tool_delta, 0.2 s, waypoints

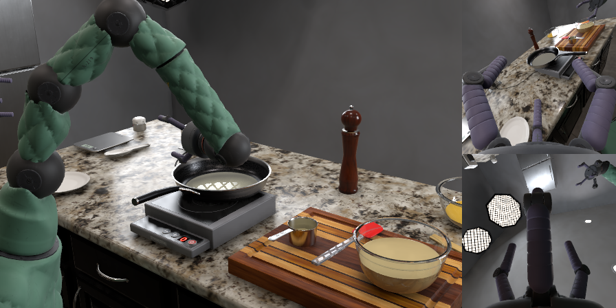R -150 412 1318, -58 7 81, -78 25 -58, 102. L -660 380 1579, 100 7 4, 5 -14 -99, 102. Camera 784, -1 34 94, 100 3 0

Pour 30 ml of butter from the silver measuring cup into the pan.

R526507502500500500500 L473496501500500500500
